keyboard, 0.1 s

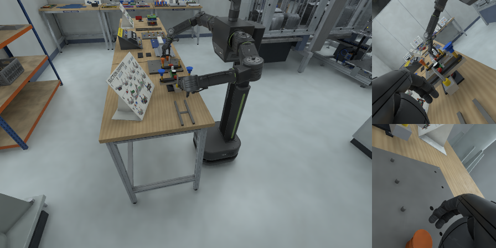R -170 644 1689, 0 100 0, -59 0 -81, 48, tips 13 9 104, 20 69 105, 5 69 105, -8 34 55, -18 32 50. L 11 524 850, -8 94 33, 23 34 -91, 52, tips 13 -7 105, 20 -71 106, 6 -72 105, -9 -34 55, -18 -33 50. Base. Camera 1595, 1 67 74, 100 -2 0

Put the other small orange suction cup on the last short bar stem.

R> d1 f5 w1 x1
